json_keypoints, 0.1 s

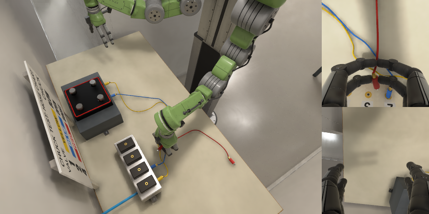R 377 -416 186, 0 0 -100, 0 100 0, 126, tips 18 -74 147, 18 74 147, -18 74 147, -18 -74 147. L 488 241 67, 0 0 -100, 9 100 0, 0, tips 18 8 130, 18 -5 130, -18 -13 130, -18 12 129. Base. Camera 700 440 895, -34 -38 -86, -76 65 1
{"right": {"points": [377.6, -415.8, 306.4, 377.4, -488.8, 186.4, 377.5, -342.7, 186.4], "thumb": [18.4, -73.8, 146.7], "index": [18.4, 73.6, 146.7], "middle": [-18.4, 73.6, 146.7], "ring": [-18.4, -73.6, 146.7]}, "left": {"points": [488.3, 240.4, 187.4, 489.3, 250.7, 67.5, 487.4, 230.8, 67.4], "thumb": [18.2, 8.4, 130.2], "index": [18.4, -4.6, 129.9], "middle": [-18.4, -12.8, 129.9], "ring": [-18.4, 12.4, 129.4]}, "base": [0.0, 0.0, 0.000]}

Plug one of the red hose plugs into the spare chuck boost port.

{"right": {"points": [377.4, -415.8, 306.4, 377.4, -488.8, 186.4, 377.4, -342.7, 186.4]}, "left": {"points": [487.5, 207.9, 186.3, 489.1, 217.9, 66.3, 486.1, 197.7, 66.3], "thumb": [18.3, 2.4, 126.4], "index": [18.4, 5.2, 123.7], "middle": [-18.4, -3.7, 125.2], "ring": [-18.4, 3.9, 125.0]}, "base": [0.0, -0.1, 0.000]}
